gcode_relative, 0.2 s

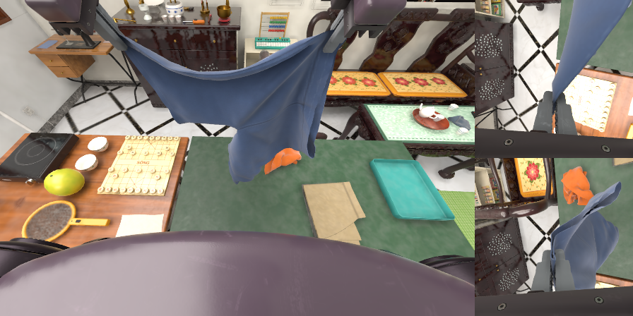R 491 -169 1469, 47 0 -88, -88 1 -47, 3. L 487 255 1469, 47 0 -88, -88 0 -47, 4. Base. Head 2 58. Camera 125 2 1612, 53 2 -85, 4 -100 0

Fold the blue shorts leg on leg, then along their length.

T1 G91 G1 X-0.2 Y1.8 Z0.2 A0.0 B0.0 C0.0 S0.4
T2 G91 G1 X-0.2 Y1.8 Z-0.3 A0.0 B0.0 C0.0 S6.2
M100 (base) 0.0 0.4 0.0
